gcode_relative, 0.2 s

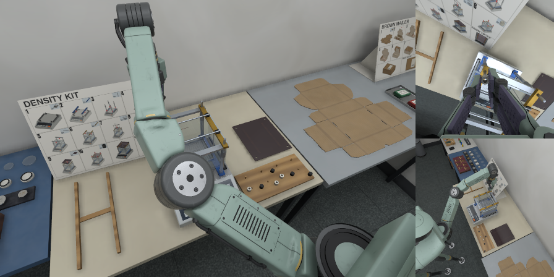R 812 61 1103, 0 0 -100, 16 -99 0, 12. Base. Camera 325 251 1542, 50 -41 -76, -62 -79 1

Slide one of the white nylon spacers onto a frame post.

G91 G1 X0.8 Y0.3 Z-2.6 A0.0 B0.0 C0.0 S0.4
